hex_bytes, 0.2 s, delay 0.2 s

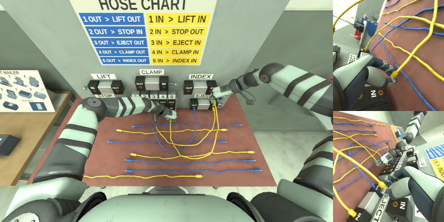R 254 488 415, 0 97 23, -100 0 0, 8, tips 10 28 104, 20 48 106, 5 49 105, -8 36 46. L 30 678 413, 0 97 24, -100 0 0, 8, tips 12 -27 105, 21 -47 105, 7 -48 105, -8 -37 47. Base. Head 0 54. Camera 1545, 0 81 58, 100 0 0

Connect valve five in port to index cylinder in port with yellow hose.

7257F684280C7BD843FFF7F37FB8008008008008008008008008008007217ED8397E07CD78BFFF800800800800800800800800800800800800800800800800800
